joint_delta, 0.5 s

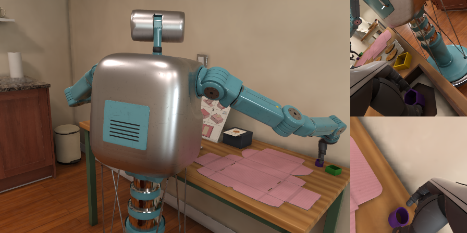R joints 41 57 -10 40 78 -56 -45, 501 -653 37, 0 0 -100, 100 0 0, 32, tips 15 14 125, 16 79 125, 6 44 74. L joints 27 59 -25 92 97 -92 -96, 375 353 38, 0 0 -100, 34 94 0, 16, tips 15 -25 124, 15 -66 125, 6 -45 63. Torso joints 287. Base. Camera -893 -516 562, 88 39 -28, 42 -91 4

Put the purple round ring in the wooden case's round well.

R512485500466500510471499t500500500i500500500m500500499 L498494496490493505491485t501487497i502513497m500500500
